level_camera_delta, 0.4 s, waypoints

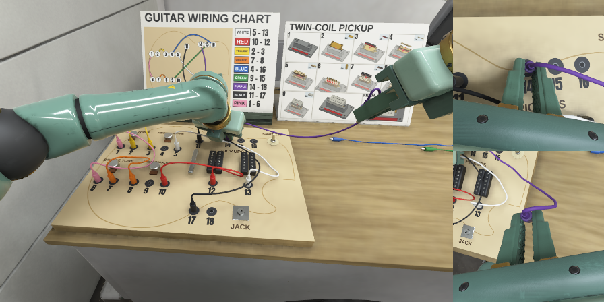R 217 176 294, -20 82 54, 94 0 35, 10. L 2 360 482, 19 81 55, 95 0 -33, 10. Base. Head 0 41. Camera 407, 0 66 75, 100 0 0

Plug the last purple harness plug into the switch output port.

R500500501500500500490 L501511500499500500490 B500500500 E499500
